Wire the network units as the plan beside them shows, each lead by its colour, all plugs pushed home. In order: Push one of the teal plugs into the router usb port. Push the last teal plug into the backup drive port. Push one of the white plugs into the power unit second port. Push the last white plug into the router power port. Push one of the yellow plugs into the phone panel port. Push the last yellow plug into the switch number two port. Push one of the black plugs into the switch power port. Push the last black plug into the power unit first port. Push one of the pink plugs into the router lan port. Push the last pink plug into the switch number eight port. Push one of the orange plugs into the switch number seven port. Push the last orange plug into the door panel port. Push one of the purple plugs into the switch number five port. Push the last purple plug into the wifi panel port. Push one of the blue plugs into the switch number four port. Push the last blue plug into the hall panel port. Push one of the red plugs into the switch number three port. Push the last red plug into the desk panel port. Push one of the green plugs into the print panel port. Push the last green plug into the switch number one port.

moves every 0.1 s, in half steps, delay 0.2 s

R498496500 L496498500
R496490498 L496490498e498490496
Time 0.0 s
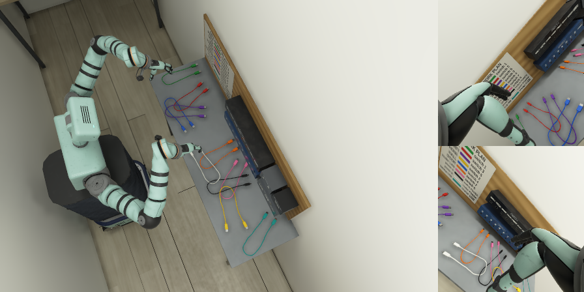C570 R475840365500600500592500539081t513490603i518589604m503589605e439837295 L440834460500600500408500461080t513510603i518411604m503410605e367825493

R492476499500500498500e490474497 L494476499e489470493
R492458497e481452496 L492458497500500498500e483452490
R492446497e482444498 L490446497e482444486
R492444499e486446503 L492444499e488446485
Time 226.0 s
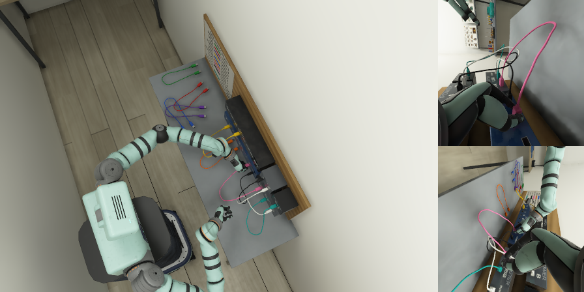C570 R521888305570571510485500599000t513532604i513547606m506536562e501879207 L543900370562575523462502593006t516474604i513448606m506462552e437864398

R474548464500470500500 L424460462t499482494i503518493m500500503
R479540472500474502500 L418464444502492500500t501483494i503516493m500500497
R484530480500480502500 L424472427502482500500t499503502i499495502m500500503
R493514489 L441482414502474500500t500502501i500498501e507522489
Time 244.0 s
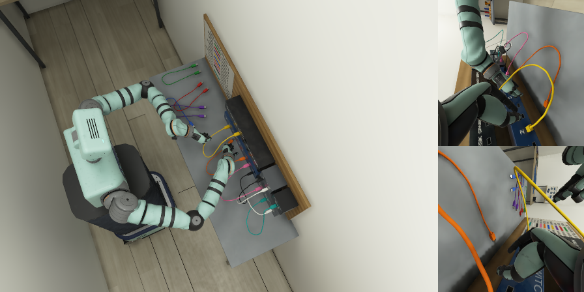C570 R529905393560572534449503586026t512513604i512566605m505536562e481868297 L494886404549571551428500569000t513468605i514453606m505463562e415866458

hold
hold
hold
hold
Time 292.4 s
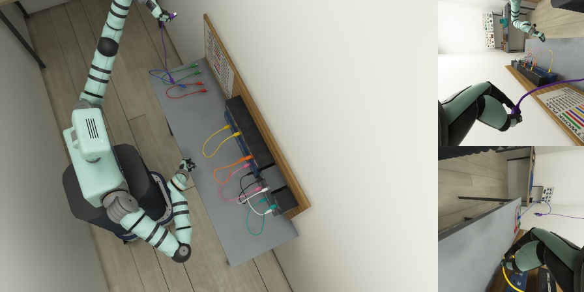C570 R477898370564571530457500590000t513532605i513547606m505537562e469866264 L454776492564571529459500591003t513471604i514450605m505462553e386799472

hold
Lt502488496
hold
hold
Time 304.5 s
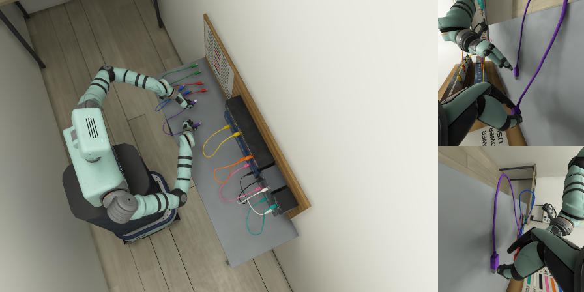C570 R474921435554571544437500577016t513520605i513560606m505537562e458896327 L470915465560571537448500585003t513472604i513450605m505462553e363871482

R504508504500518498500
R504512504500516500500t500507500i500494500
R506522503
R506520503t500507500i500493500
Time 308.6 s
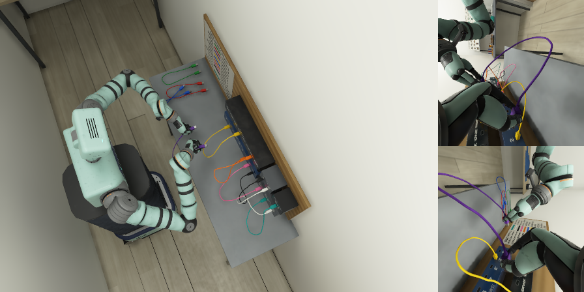C570 R490870378568571519474500597002t513529604i513551605m505538553e473880289 L475886406556578526458500591004t512472604i513450605m505462553e398869471

R545466413500514498500e485478431 L528470403494500505500t502481493i503518493e579490430
R549472412498514498500e479482434 L533470406496502504500t503479491i504520491e573482426
R555478414498514500500e476484438 L542474415496502504500t503477490i504523489
R560490415500514500500e470496447 L561488443496500504500t503475489i505525488
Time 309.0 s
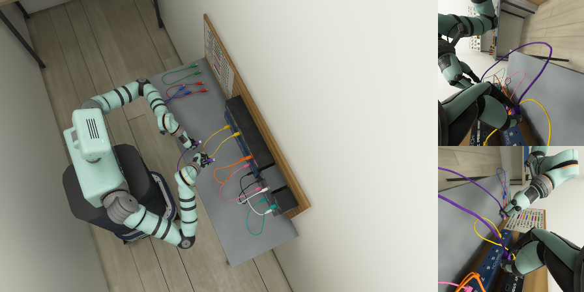C570 R499864361570571513482500598002t513529604i513551605m505538553e470875273 L481881386553582524458501591003t512472604i513450605m505462553e417865456

R562500421500512500500e470506459 L576502476i505525487
R552506440498510500500e477510474 L579512506
R538506460498508498500 L575520524498500498500
R518502482500506498500t502522491i504478490 L568526533
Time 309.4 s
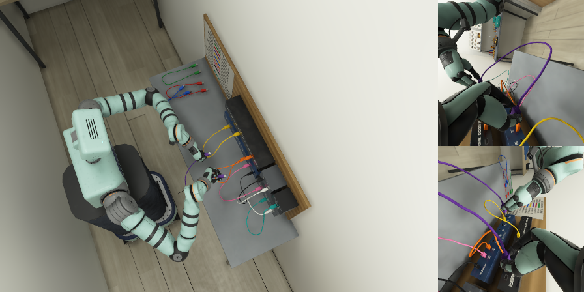C570 R513863342570571507491500600002t513529604i513551605m505538553e464876263 L496880376550584523458500591002t512471604i514450605m505462553e425863444

R504498496t502514495i503485494 L560530536
Rt501511497i502488496 L552534537
L546536535
L540538536
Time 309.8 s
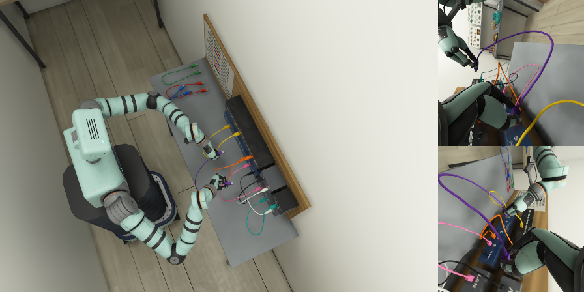C570 R517865338570571504494500600003t513529604i514551605m505538553e463876262 L512888382550584522458501591003t512472604i514451605m505462553e426864440

L536538537t504474488i505525487
L532536535
L530532533
L527520527
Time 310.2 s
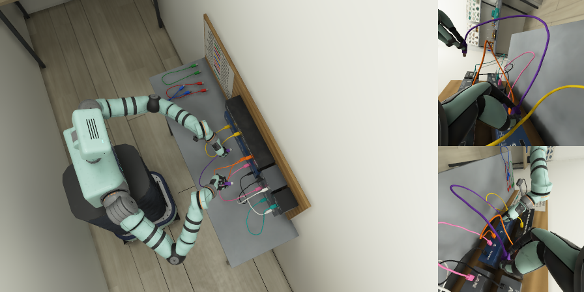C570 R517865338570571504495500600004t513528605i514551605m505538553e463876262 L520895388550584522458501591003t512472604i513451605m505462553e427866437

L524508520
L515500511
hold
L496496502t503480492i504519492
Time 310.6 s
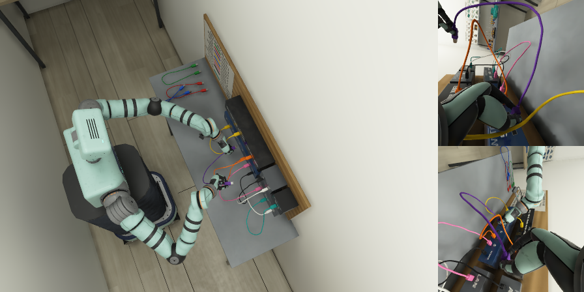C570 R517865338570571504495500600004t513528605i514551605m505538553e463876262 L526900393550584522458501591002t512472604i513451605m505462553e429865433

Lt502488496i502512496
hold
Lt502487496
hold
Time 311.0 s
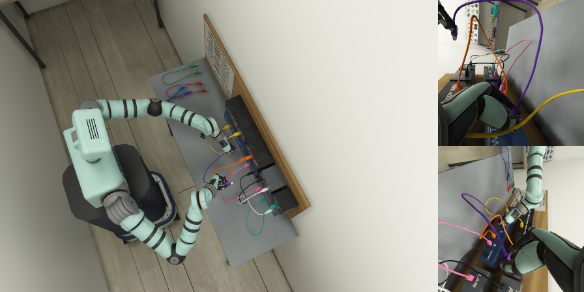C570 R517865338570571504495500600004t513528605i514551605m505538553e463876262 L526900393550584522458501591003t512472604i513450605m505462553e429865433

hold
R494496503 L496496502
R494496505
hold
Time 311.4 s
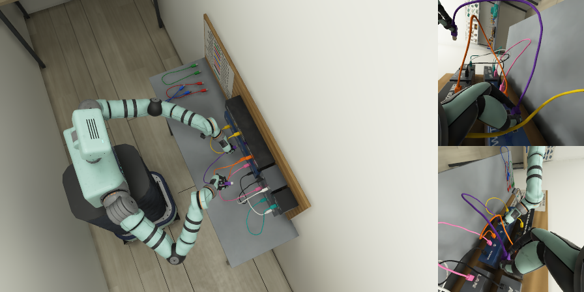C570 R517865338570571504495500600004t513528605i514551605m505538553e463876262 L526900393550583522458501591003t512472604i513450605m505462553e429865433

hold
hold
Rt502512496i501489496
hold
hold
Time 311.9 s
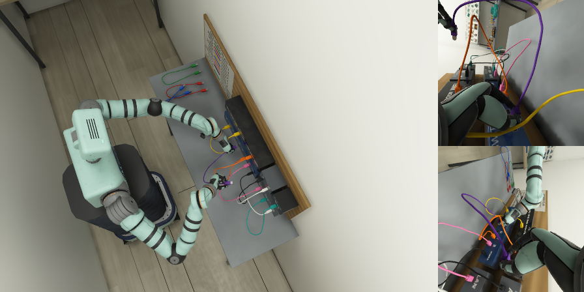C570 R516865339570571504495500600004t513528605i514551605m505538553e463876263 L526900393550583522458501591003t512472604i513450605m505462553e429865433

hold
hold
hold
hold
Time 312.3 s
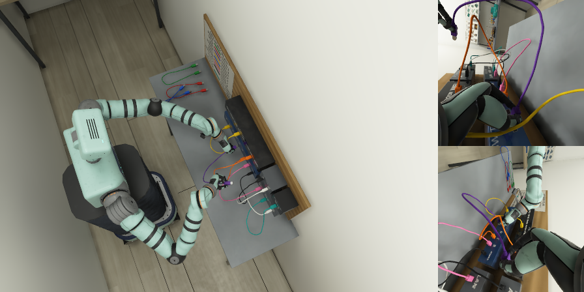C570 R516865339570571504495500600003t513529605i513551605m505538553e463876263 L526900393550583522458501591003t512472604i513450605m505462553e429865433

hold
L494498503498502500500
L494500505496502502500
L497502506494502505500
L497500506
L501498506
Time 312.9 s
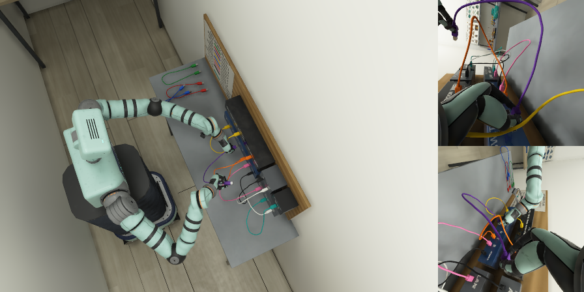C570 R516865339570571504495500600003t513529605i513551605m505538553e463876263 L526900394549585520459503591003t512472604i513450605m505462553e429865433

L505498506498500500500
L507496505
L507496507
hold
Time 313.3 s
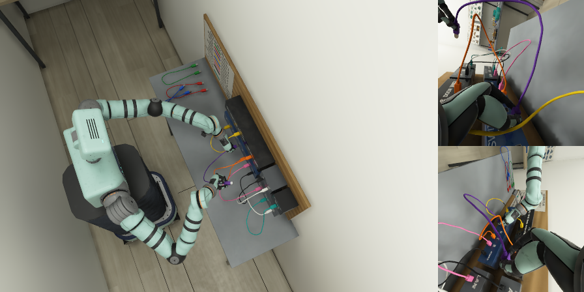C570 R516865339570571504495500600003t513529605i513551605m505538553e463876263 L528901395548586518459504591003t512472604i513450605m505462553e429864432

hold
Lt502484495i503516494
Lt502482494i503518493
Lt502479492i504521491
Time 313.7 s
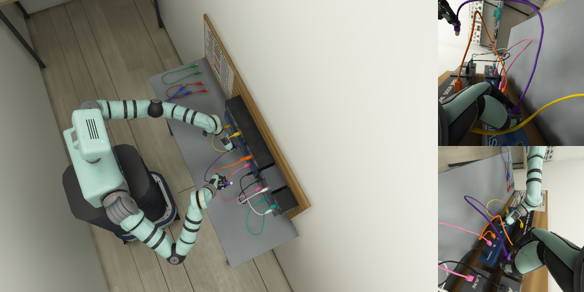C570 R516865339570571504495500600003t513529605i513551605m505538553e463876263 L528901395549586518459504591003t513472604i513450605m505462553e430864431

Lt502477490i504523489
Lt503474489i505525488
Lt503473488i505526487
hold
hold
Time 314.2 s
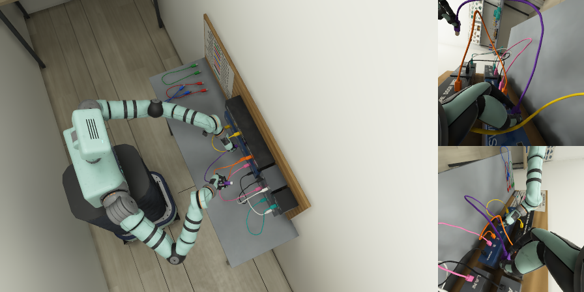C570 R516865339570571504495500600003t513529605i513551605m505538553e463876263 L528901395549586518459504591003t513471604i513450605m505462553e430864431

hold
hold
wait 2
L504498504t504469484i506530483
L509498507t504468483i506531482
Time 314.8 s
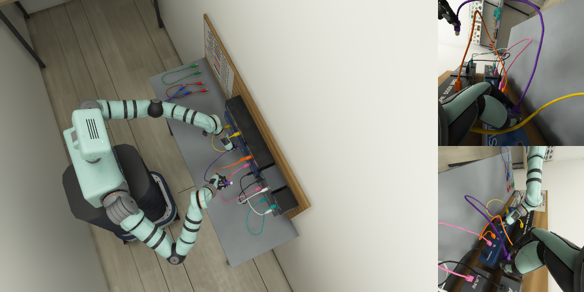C570 R516865339570571504495500600003t513529605i513551605m505538553e463876263 L528901396549586518459504591002t513471605i514450605m505462553e430864431

L511496507
L513498509
L515500512i506532482
Rt500512496i502488496 L517500512
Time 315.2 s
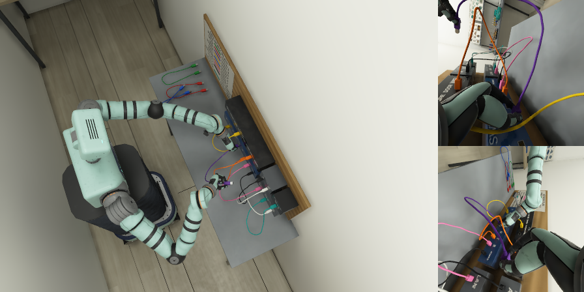C570 R516864338571571504495500600003t513529605i513551605m505538553e463876263 L530900396548586518459504591002t515471604i514450605m505462553e431862427

hold
hold
L501502506
L490502503
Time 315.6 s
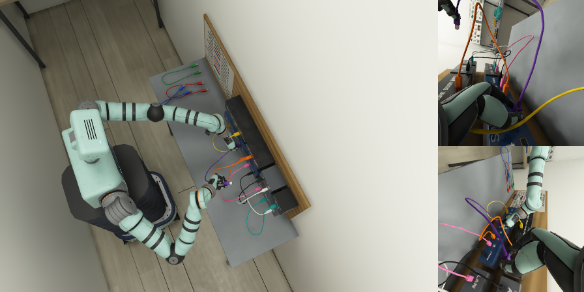C570 R516864338571571504495500600003t513529605i513551605m505538553e463876263 L532900396548586518460504591002t518471604i514450605m505462553e432860424

L490502503
hold
hold
hold
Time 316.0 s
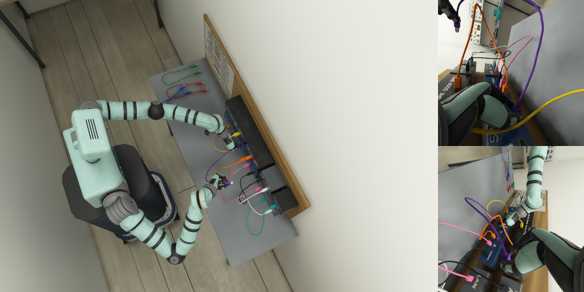C570 R517865339570571504495500600003t513529604i513551605m505538553e463876263 L531901396549586518459504591002t515470604i514450606m505462553e431862428

hold
hold
hold
hold
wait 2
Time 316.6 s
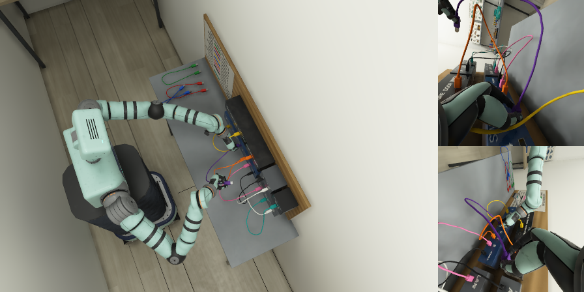C570 R516865339570571504495500600003t513529604i513551605m505538553e463876263 L531901396549585518459504591002t515470604i513449606m505462553e431862428

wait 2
L502498504500502502500t503467482i507534480
L507498507t503466481i507535479
L511496511500502502500i507535478
L513496513498502502500
L515496512i507535478
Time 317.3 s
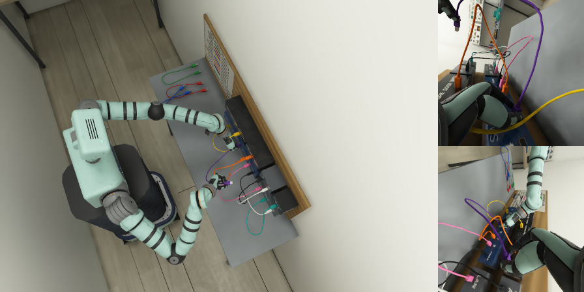C570 R516864338571571504495500600003t513529604i513551605m505538553e463876263 L531900397548586517461503592001t517470604i514450606m505462553e433859423

L513500513500500500500e513456448
L507502511500500500500
hold
L503500508
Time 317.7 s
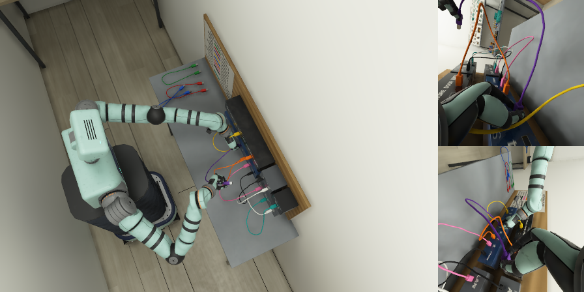C570 R515864338571571504495500600003t513529604i513551605m505538553e463876263 L533900397547587516462504593001t522470604i514451605m505462553e435853416

L494500505500500500500
L494502505
hold
hold
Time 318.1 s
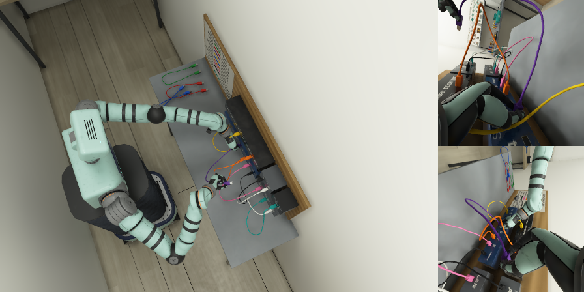C570 R516865339570571504495500600003t513529604i513551605m505538553e463876263 L532900397547587516463503593001t520470604i513450605m505462553e433857422

hold
hold
hold
hold
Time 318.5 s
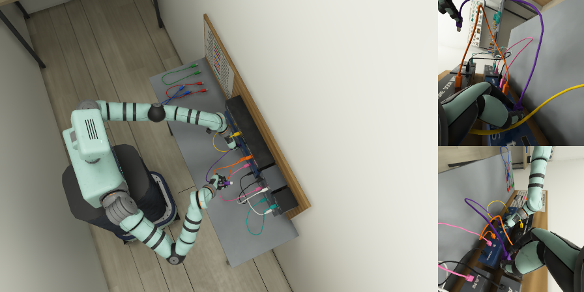C570 R516864338571571504495500600003t513529604i513551605m505538553e463876263 L532900397547587516463503593001t520470604i513450605m505462553e433857422

hold
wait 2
R505498512498492500500 Lt500469484i507531482m500500501
R514500523498482502500 L497498506t496483493i503517492m500500503
R523500530498474504500 Lt493502499i500499499m500502506
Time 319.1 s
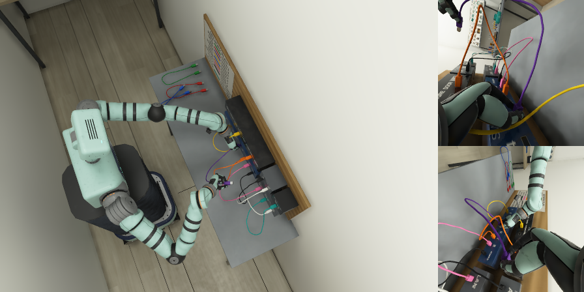C570 R517865339570571505492500600003t513529604i513551605m505538553e463876263 L532900397547587516463503593001t520470604i513450605m505462553e433857422

R526500536496468504500 L496496504t493509500i500493500m500503506
R528500539496466504500t502514495i503485495 L490482501t493510501i500492500m500501506
R532502539498468504500t502517493i503483493 L479466494t497496499i501504499m500499504
R542506540500474504500t502519492i503480492e530498559 L458458482t501479494i503520494m500499501
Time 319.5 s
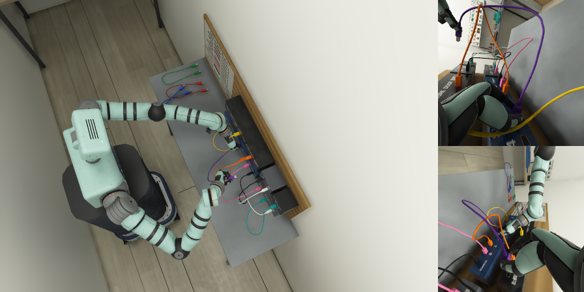C570 R523866347565574519470502595003t512529604i513551605m505538553e469874270 L532899397547587516462503593009t514476604i513444605m505465560e432858425

R552510539500482502500t503522491i504478490e531500567 L438452468t503466486i505532486m500500498
R554512535t503524489i503476488 L429448459t500501501i499498501m500500501
R551512529t505524489i501475487 L429444457t500505503i499496503
R542506522i505475488 L432436461t501505502i499496502
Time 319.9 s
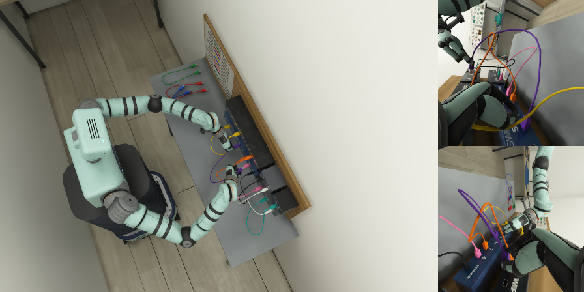C570 R535869356559575528456501590002t511530604i513551605m505538553e475873283 L521890391547587516462503592000t512464601i515456603m505464560e428861439

R530502517 L432432467498500502500t502488495i502513494m500500499
R515498509 L431430477500496500500t500500501i500501501m500500501
L434434485504490498500t501494498i501506498m500500499
Rt504518493i503482492 L453450493509482493500t502484493i503516492m500500498
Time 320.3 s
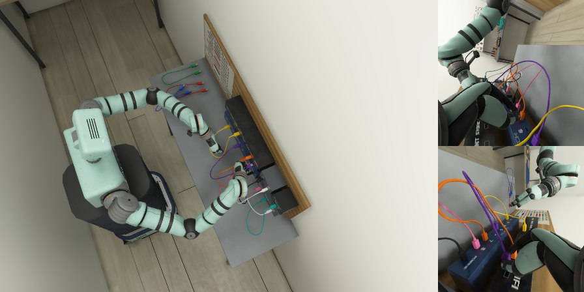C570 R542870359559575528457501590002t512529604i513551605m505538553e478872289 L507876384548586517461504592000t513465603i514456604m505464561e426856447

Rt504511496i502489496 L474466499511476489500t500502501i500498501m500500501
R498496500 L482474502513472487500i499496502
L484476506513470487500m500500502
Rt501511496 L484478506513472487500
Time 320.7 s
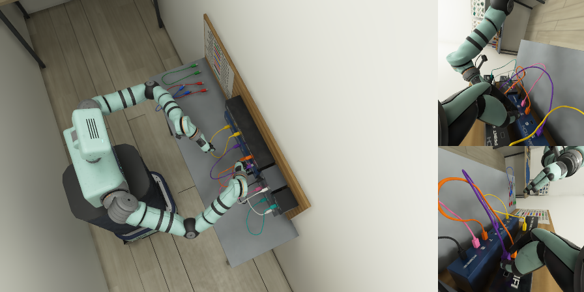C570 R542870359560575528457501590003t514529604i513551605m505538553e478872289 L499867384550579534443500582000t513467604i514454606m505464562e426850449

L484478504511474487500
L486480501509478491500
L488484501507484493500
L492490503506490495500
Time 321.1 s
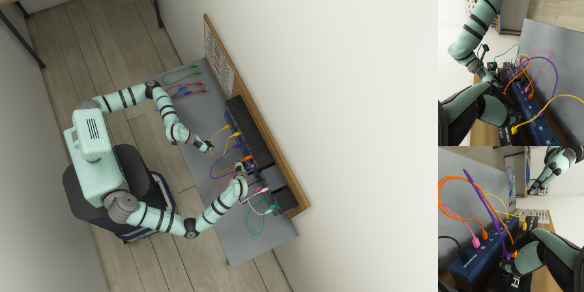C570 R542870359560575528457501590003t514529604i513551605m505538553e478872289 L497864385549573548430500572000t513468604i514453606m505464563e428846446

hold
hold
hold
R500496502496494502500
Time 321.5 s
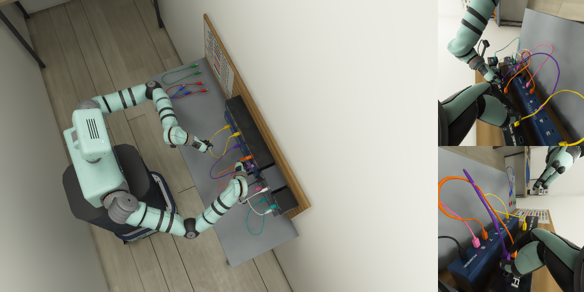C570 R542870359560575528457501590003t514529604i513551605m505538553e478872289 L497863385548571551427500569000t513468604i514453606m505464563e428845445

R506496501494490503500
R508496503496492502500t499511497
R509496507498494500500
R509496505
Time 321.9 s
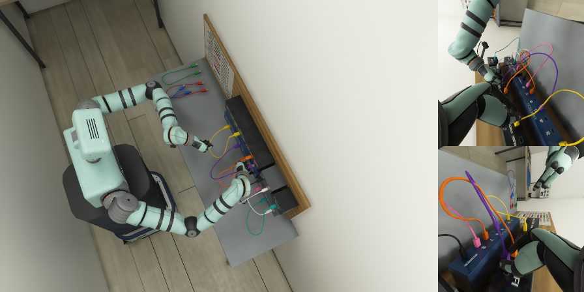C570 R544870360557577529452502588003t514529604i513551605m505538553e479869291 L497863385548571551427500569000t513468604i514453606m505464563e428845445

R506494503
Rt500513495i502487495
Rt500516494i502484494
Rt500518493i503482493
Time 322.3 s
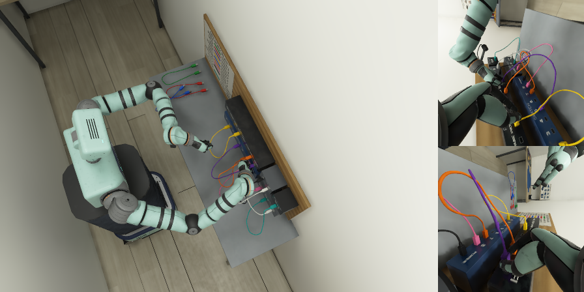C570 R545870360557577529451503587003t514528604i513551605m505538553e480868293 L496862385548571551427500569000t513468604i514453606m505464563e428845445

R500498502t501520492i504480491
Rt501523490i504477489
Rt501525489i504475488
R498496502
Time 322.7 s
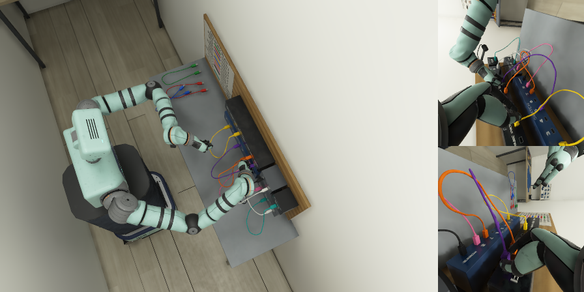C570 R546870360557577529451503587003t514529604i513550605m505538553e480868293 L497863385548571551427500569000t513468604i514453606m505464563e428845445

hold
R498496502t502528487i505473486
R505496506t502530485i505471484
R511496509t502530484
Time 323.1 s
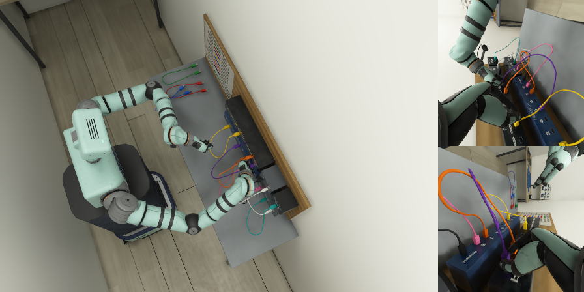C570 R546870360557577529451503587002t514529604i513550605m505538553e480868293 L497863385548571551427500569000t513468604i514453606m505464563e428845445

R513496509i506470483
R515496511
R519498512
R521498512
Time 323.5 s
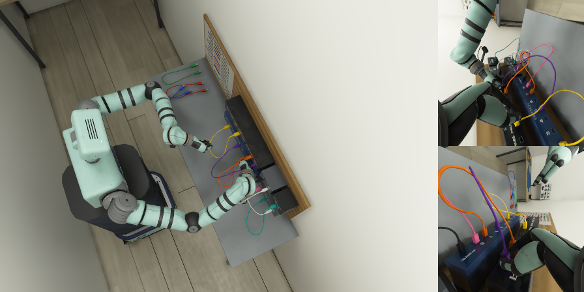C570 R547869361557577529451503587002t517530604i514551605m505538553e481866296 L496862385549571551427500569000t513468604i514453606m505464563e428845445

R517498510
R511498507t498529485
R502500504
R496500500 L502500504
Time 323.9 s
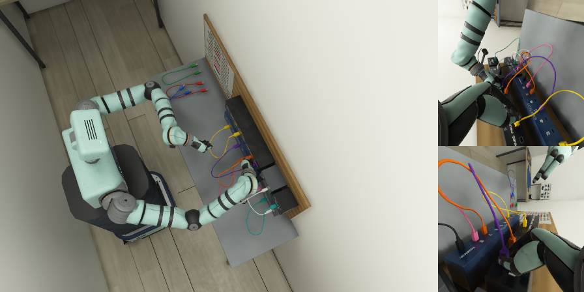C570 R549869362557577529451503587001t520531603i514551605m505538553e482865298 L496862385549571551427500569000t513468604i514453606m505464563e428845445

R496498500
R496498502
hold
hold
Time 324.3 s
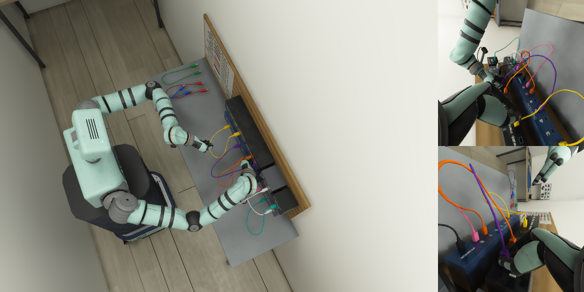C570 R548870362557577529451503587001t519530604i514550605m505538553e481866296 L497863385548571551427500569000t513468604i514453606m505464563e428845445

hold
hold
R498496502t499516494i503484494 L488510521500502500500
Rt501500500i500499500 L478522544500504500500
R496496502t500499500i500501500 L472532563500506500500
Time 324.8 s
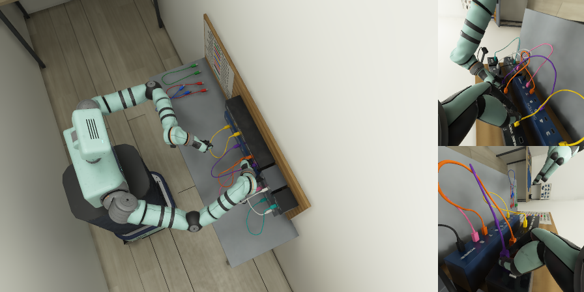C570 R548870362557577529451503587002t519530604i513551605m505538553e481866296 L496863386549571551428500569000t513468604i514453606m505464563e427846447

R494494501t500499500i499501500 L468540576500506500500
R488482497t499499499i499502499 L464544582500508500500
R479468492t494504499i500495499m500498510 L462542582500508500500
R458462482t495513496i501487496m500498507 L462544578500506500500
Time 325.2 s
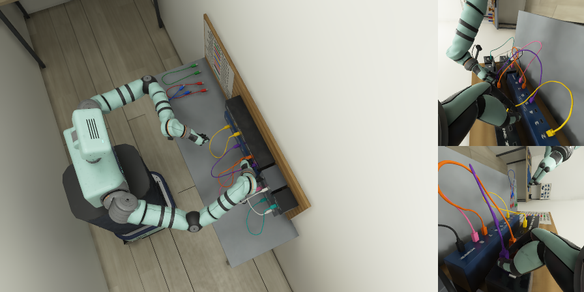C570 R548869362557577529451503587006t519527604i514553606m505538553e481866295 L491871400551571549431500572000t513468604i514453606m505464563e416853462

R437462472t497519494i503480493m500499503 L464548578500506502500
R419468472500500502500t501521491i504480490m500500497 L464548580500506502500
R408478483498500504500t498496502i499503502m500500503e481510452 L464548582500506500500
R406496504497500508500t499500500i500499500m500500504e485512467 L464548582500508500500
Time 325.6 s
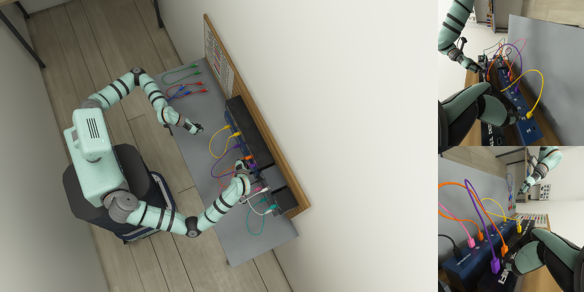C570 R537861357558576529452503588000t514536602i514543603m506536559e479866284 L483882418554571546435500576000t513468604i514453606m505464563e398859475

R408512524497500510500t501513495i503487494m500501502e488514481 L464546580500508500500
R411524537497500512500t500498501i500502501m500501502e491518495 L464546578500506500500
R416532545497500512500t501508497i502492497m500500499e495518507 L467544574500506500500
R419536551497500510500t499496502i499504502m500500502e498520518 L472536561500506502500
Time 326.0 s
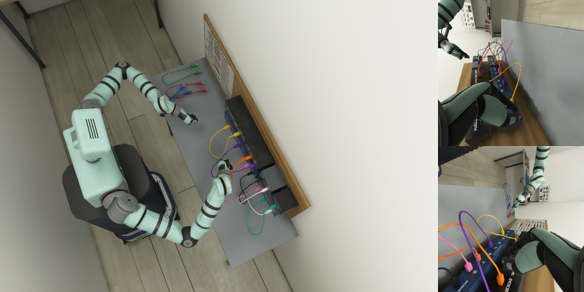C570 R517862359554580527452503588000t513536602i514543603m506537561e476869279 L476893435557570543440500580000t513468604i514453606m505464563e379859483

R421538554497502510500t500504499i500496499m499500500e499526528 L478526544500504500500
R428540560497502510500t502513495i502487494m500500498 L488512523
R436542565497500510500t500498501i500502501m500500501
R442542564497500508500i499503501
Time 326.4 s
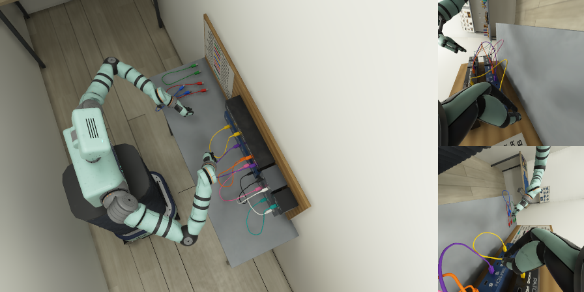C570 R500871371548584524454501589000t513535603i514545605m505537562e475874284 L470900447558571541443500582000t513468604i514453606m505464563e370857486

R446538560499500508500i498503501m500500502e497528553
R455532549499500506500i499501500e493528547
R465524536498500504500i499501500
R480510518
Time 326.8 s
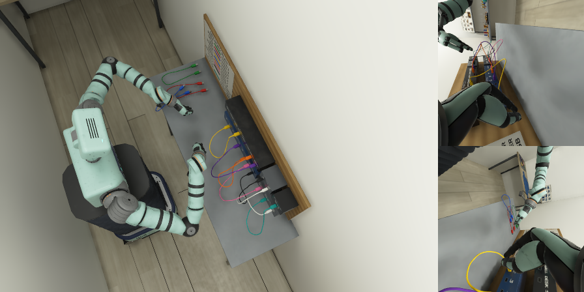C570 R488880385543588522454500589000t513533604i514547605m505536562e475879295 L471901448558571541443500582000t513468604i514453606m505464563e370857486

hold
R500498498
hold
hold
